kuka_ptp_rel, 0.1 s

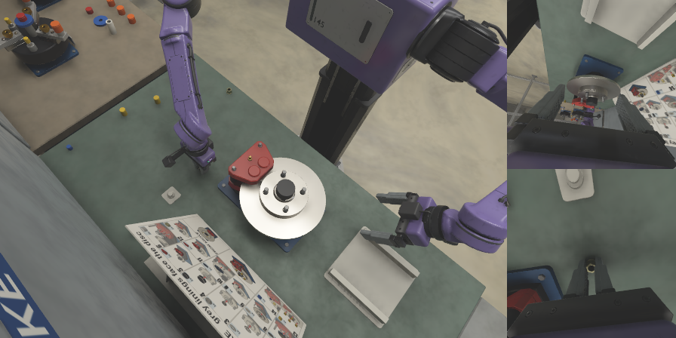R joints 78 26 71 80 -76 -76 -103, 519 -107 18, 0 0 -100, 4 -100 0, 16. L joints 123 117 51 123 -44 -88 -44, 354 351 198, 16 -62 -77, 97 25 0, 94. Torso joints 847. Base. Camera 735 280 888, -34 -28 -90, -71 70 5

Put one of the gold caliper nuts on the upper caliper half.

R: PTP_REL {A1 0.58, A2 0.47, A3 0.32, A4 0.76, A5 0.50, A6 -0.79, A7 0.36}
R: GRIP(10.5)
L: PTP_REL {A1 0.02, A2 0.00, A3 -0.20, A4 -0.06, A5 -0.13, A6 0.15, A7 -0.17}
SET_torso({t1 1.1})
